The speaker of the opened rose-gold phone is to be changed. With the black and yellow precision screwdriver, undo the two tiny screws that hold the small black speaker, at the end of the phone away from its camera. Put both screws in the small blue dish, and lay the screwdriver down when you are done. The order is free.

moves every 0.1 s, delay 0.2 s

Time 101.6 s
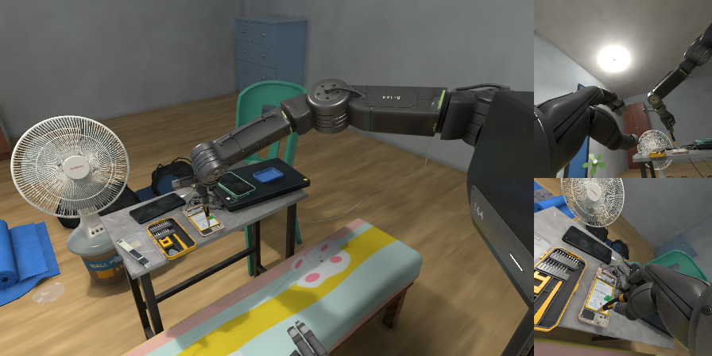C530 R457622434503600506464495593006t513530604i520548605m505549605r492536546l481535542e534554426 L515620332456518588543590502041t512487605i520434606m505434605r492466555l482467550e590611243

Rt501517493i498490496m500491496
Rt501518493i498490496
hold
hold
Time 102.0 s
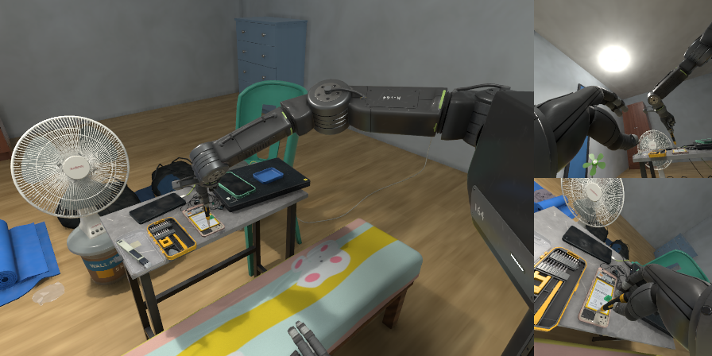C530 R457622433503600507464495593006t512530604i519548605m505549605r492536546l481535542e534554426 L515620332456518588543590502041t512487605i520434606m505434605r492466555l482467550e590611243

hold
hold
hold
R502502500499486500500
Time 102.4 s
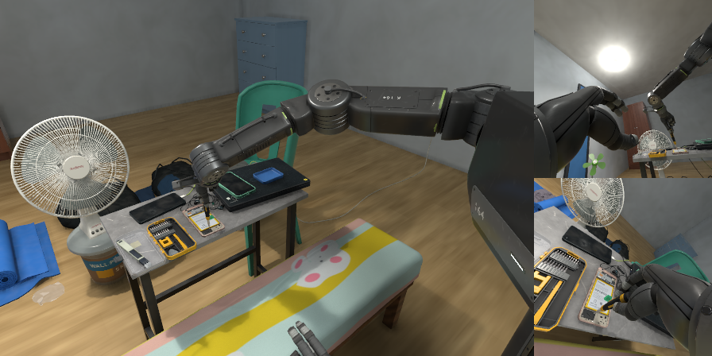C530 R457622434503600507464495593006t512530604i519548605m505549605r492536546l481535542e534554426 L515620332456518588543590502041t512487605i520434606m505434605r492466555l482467550e590611243

R502501499500472500500
R503501500500461500500e519487536
R503501499499457500500
R503501499499455500500
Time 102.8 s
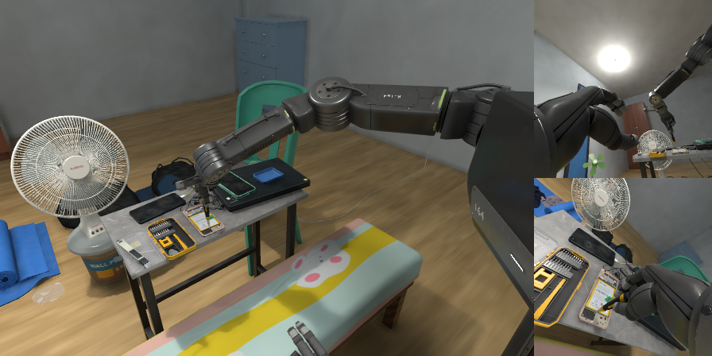C530 R457622433502600507452495588006t512530604i519548605m505549605r492536546l481535542e536553430 L515621332456518588543590502041t512487605i520434606m505434605r492466555l482467550e590611243

R503501499499455500500
R503501500499455500500e521496527 Le500500499
R503501500499455500500
R504502500499455500500
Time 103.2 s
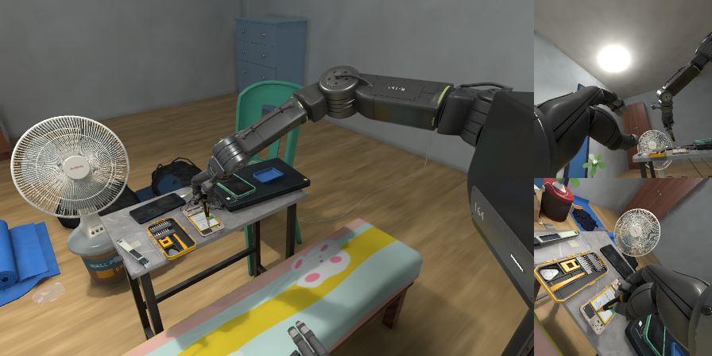C530 R457622433499600507416495554006t512530604i519548605m505549605r492536546l481535542e543550442 L515620332456518588543590502041t512487605i520434606m505434605r492466555l482467550e590611243

R504502500499455500500
R503501501499455501500
R501501502500455501500t503518493
R501501502500456501500
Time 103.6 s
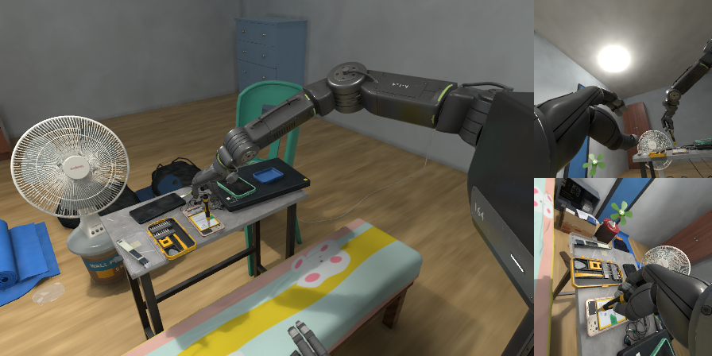C530 R458622433497600505400497505006t512530604i519548605m505549605r492536546l481535542e549549448 L515620332456518588543590502041t512487605i520434606m505434605r492466555l482467550e590611243

R501501502499455501500
R502501502499455501500
R502500501498457501500
R502498499498469501500
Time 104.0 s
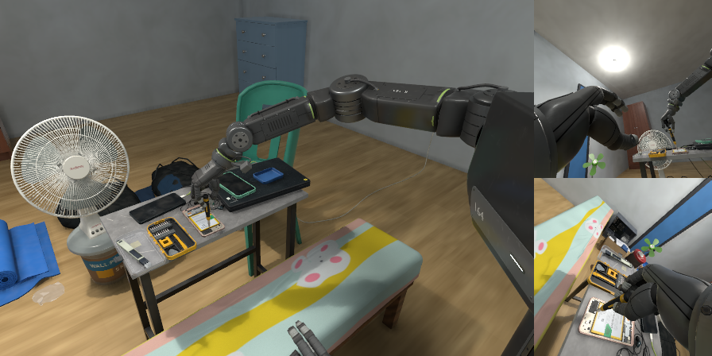C530 R458622433495600504408497462006t512530604i519548605m505549605r492536546l481535542e551558450 L515620332456518588543590502041t512487605i520434606m505434605r492466555l482467550e590611243

R502495498498486501500
R502495499499512501500e508491512
R501496500500534501500t502512496i499493498m500493497
R502498499499546501500t502513495i499493497
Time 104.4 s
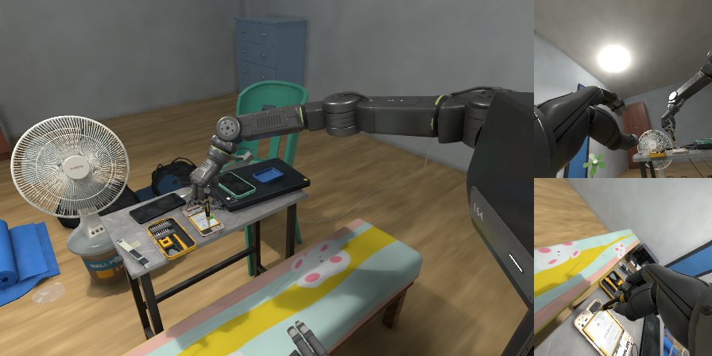C530 R458622434494600500433496426006t512530604i519548605m505549605r492536546l481535542e546564444 L515621332456518588543590502041t512487605i520434606m505434605r492466555l482467550e590611243

R502499497498548501500t502515494i499492497m500492496
R501499497497546501500t502518493i498490496m499490495
R501498498498545501500
R501498498498545501500
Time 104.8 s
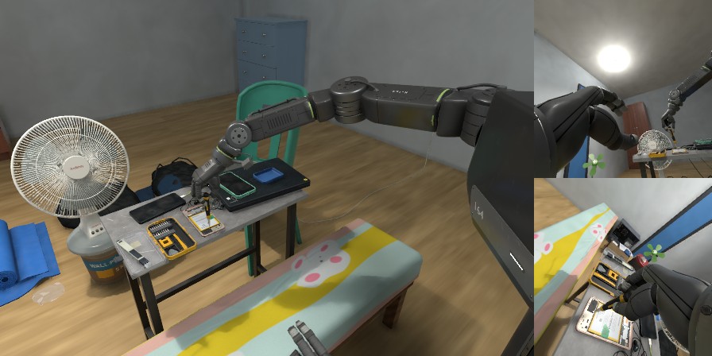C530 R458622434494600503408496462006t513530604i520548605m506549605r492536546l481535542e552556450 L515620332456518588543590502041t512487605i520434606m505434605r492466555l482467550e590610243

R500497499499549502500
R498497500499554502500e482495480
R498497501500558502500
R498497501500560502500
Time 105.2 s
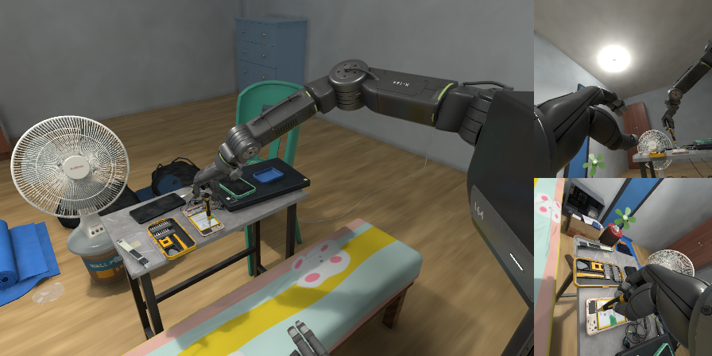C530 R459622433496600503400496506005t512530604i520548605m504549605r492536546l481535542e549548449 L515620332456518588543590502041t512487605i520434606m505434605r492466555l482467550e590611243

R499498500500561501500e469509458
R500500500500559500500
R502501499500545500500
hold
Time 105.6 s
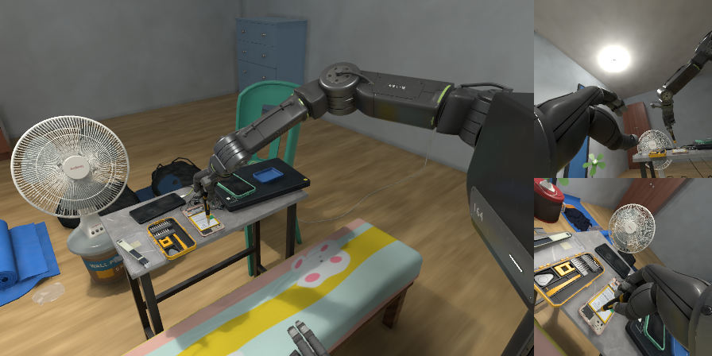C530 R458621434497600504430495572005t512530604i520548605m504549605r492536546l481535542e542549439 L515620332456518588543590502041t512487605i520434606m505434605r492466555l482467550e590611243

R503500499500511499500
Rt502514495i498493497m500493497
Rt502512496m501494497
hold
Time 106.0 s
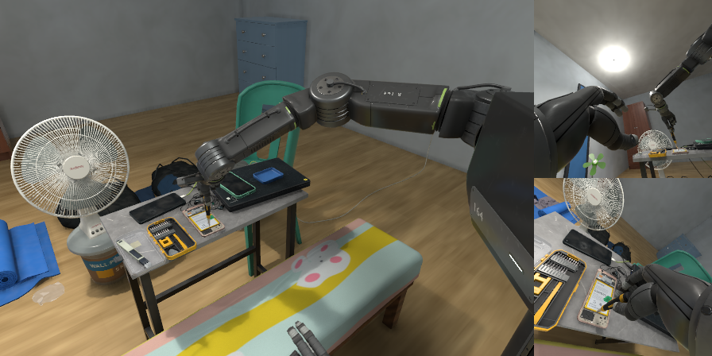C530 R458622434499600505463495593005t512530604i520548605m504549605r492536546l481535542e536552430 L515621332456518588543590502041t512487605i520434606m505434605r492466555l482467550e590611243

hold
hold
hold
hold
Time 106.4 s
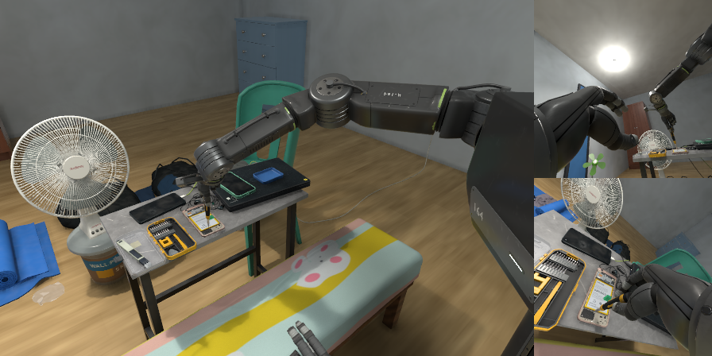C530 R458622434499600505464495593006t513529604i519548605m506549605r492536546l481535542e536552429 L515621332456518588543590502041t512487605i520434606m505434605r492466555l482467550e590611243

hold
hold
hold
R500499501
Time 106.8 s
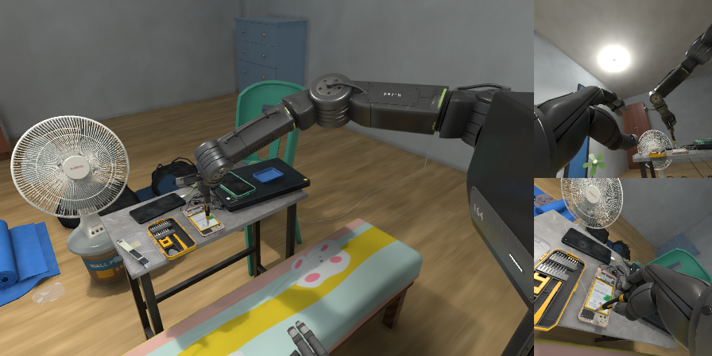C530 R458622434499600505464495593006t513529604i519548605m506549605r492536546l481535542e536552429 L515620332456518588543590502041t512487605i520434606m505434605r492466555l482467550e590611243

hold
hold
hold
R503498500
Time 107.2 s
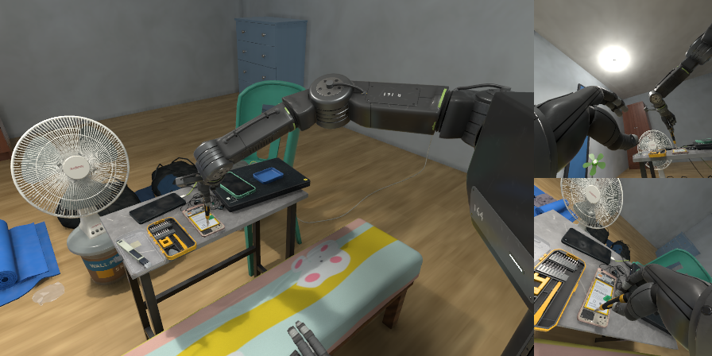C530 R458622434499600505464495593006t513529604i519548605m506549605r492536546l481535542e536552429 L515620332456518588543590502041t512487605i520434606m505434605r492466555l482467550e590611243

R505498500
R505498500t501513495i499494498
hold
hold
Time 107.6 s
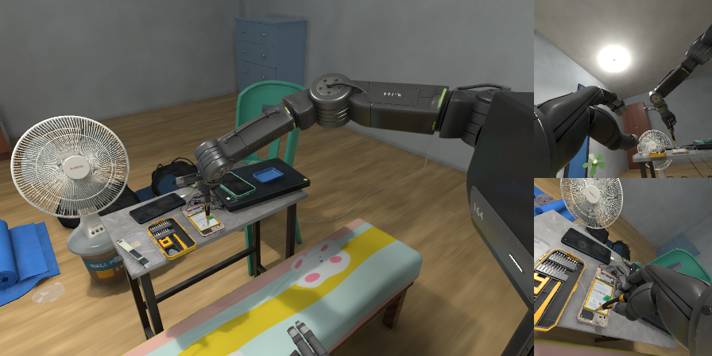C530 R458621434499600505464495593006t513529604i519548605m506549605r492536546l481535542e536552430 L515621332456518588543590502041t512487605i520434606m505434605r492466555l482467550e590611243

hold
hold
hold
hold
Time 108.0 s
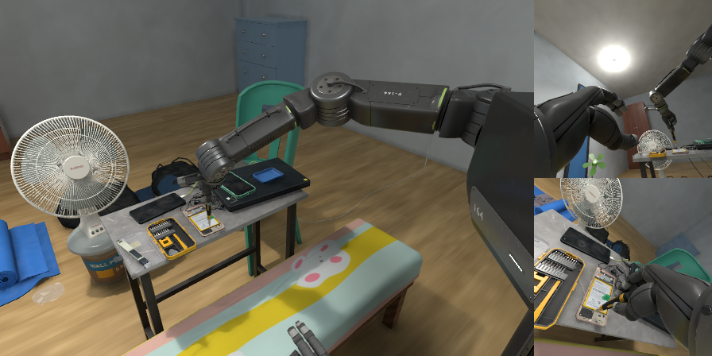C530 R459621434499600505464495593006t513530604i520548605m506549605r492536546l481535542e536551430 L515621332456518588543590502041t512487605i520434606m505434605r492466555l482467550e590611243

R501501500
R501502500
R501502500
R501502500
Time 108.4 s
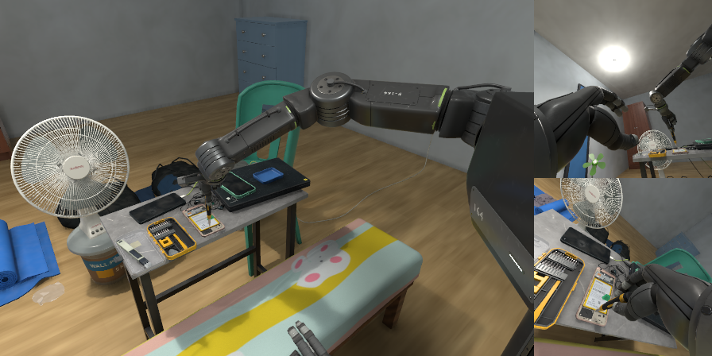C530 R459621434499600505464495593006t513530604i520548605m506549605r492536546l481535542e536551430 L515620332456518588543590502041t512487605i520434606m505434605r492466555l482467550e590611243

R501502500
R501502500
Rt500513495i499493497m499493497
Rt501515495i498492497m499492497
